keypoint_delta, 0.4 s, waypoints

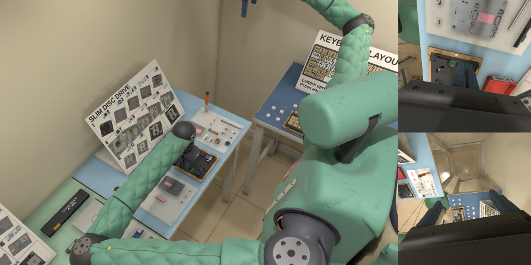R 215 753 1288, 0 100 0, 44 0 90, 110. L -51 1137 747, 0 100 0, -84 0 54, 6. Camera 1978, 0 78 63, 100 0 0

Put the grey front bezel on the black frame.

R500500500 L414494472497501503503500496
